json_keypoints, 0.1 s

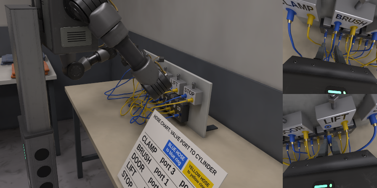R 527 -69 200, 64 -7 -77, -11 -99 0, 13. L 529 221 198, 50 -6 -87, -11 -99 0, 30. Base. Camera -258 -1161 687, 48 80 -37, 86 -51 3
{"right": {"points": [450.7, -60.7, 292.2, 528.7, -52.0, 199.9, 525.2, -85.2, 199.9]}, "left": {"points": [469.9, 227.9, 301.6, 526.7, 196.5, 197.6, 532.1, 245.7, 197.5]}, "base": [0.0, 0.0, 0.000]}

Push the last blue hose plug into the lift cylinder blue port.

{"right": {"points": [451.3, -60.9, 290.8, 529.0, -59.1, 198.8, 526.8, -79.0, 198.7]}, "left": {"points": [470.1, 228.2, 301.4, 526.8, 196.8, 197.4, 532.2, 246.1, 197.3]}, "base": [-0.1, 0.0, 0.000]}
